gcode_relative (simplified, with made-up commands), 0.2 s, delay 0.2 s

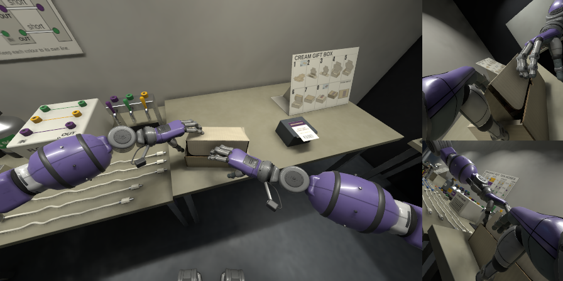R 411 -35 78, 32 55 -77, 38 67 64, 88, tips 15 -5 125, 21 98 126, 4 98 126, -11 97 122. L 504 77 107, 27 -49 -83, -41 72 -56, 88, tips 15 5 125, 21 -99 125, 4 -98 125, -13 -99 122. Base. Head 0 50. Camera 159 0 520, 64 0 -76, 0 -100 0

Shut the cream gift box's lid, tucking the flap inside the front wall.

T1 G91 G1 X-21.2 Y-15.4 Z7.2 A0.0 B0.0 C0.0 S88.0
T1 M100 (ring) 2.1 -0.4 -0.1
T2 G91 G1 X-2.0 Y0.0 Z-15.6 A0.7 B0.1 C0.3 S86.4
